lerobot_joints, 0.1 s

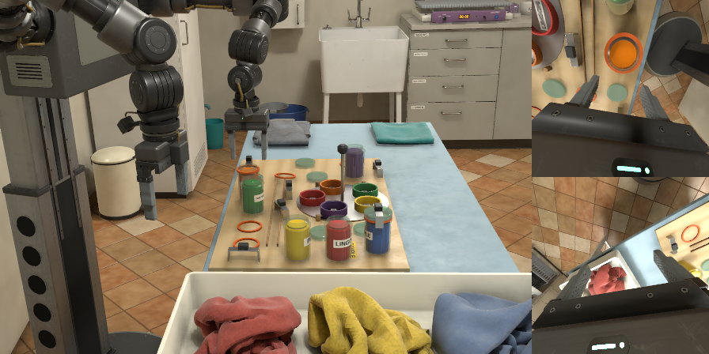R joints -58 139 30 106 -48 13 147, 500 -397 1067, 0 0 -100, 0 100 0, 110. L joints 89 20 -113 112 -68 -10 -79, 438 147 967, 0 0 -100, -98 -19 0, 72. Torso joints 877. Base. Camera 1059 -1341 1522, -34 87 -36, 94 35 -4
{"right_j1.pos": -58.3, "right_j2.pos": 139.0, "right_j3.pos": 30.0, "right_j4.pos": 105.7, "right_j5.pos": -48.0, "right_j6.pos": 13.2, "right_j7.pos": 147.1, "right_grip.pos": 100, "left_j1.pos": 88.6, "left_j2.pos": 20.2, "left_j3.pos": -113.3, "left_j4.pos": 111.8, "left_j5.pos": -68.0, "left_j6.pos": -9.9, "left_j7.pos": -79.1, "left_grip.pos": 66, "t1.pos": 877.4, "forward.pos": 0.0, "left.pos": 0.0, "turn_left.pos": 0.0}

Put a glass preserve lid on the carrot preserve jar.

{"right_j1.pos": -58.3, "right_j2.pos": 139.0, "right_j3.pos": 30.0, "right_j4.pos": 105.7, "right_j5.pos": -48.0, "right_j6.pos": 13.2, "right_j7.pos": 147.1, "right_grip.pos": 100, "left_j1.pos": 85.8, "left_j2.pos": 26.5, "left_j3.pos": -115.5, "left_j4.pos": 114.2, "left_j5.pos": -66.1, "left_j6.pos": -14.4, "left_j7.pos": -82.0, "left_grip.pos": 66, "t1.pos": 877.4, "forward.pos": -0.1, "left.pos": 0.0, "turn_left.pos": 0.0}
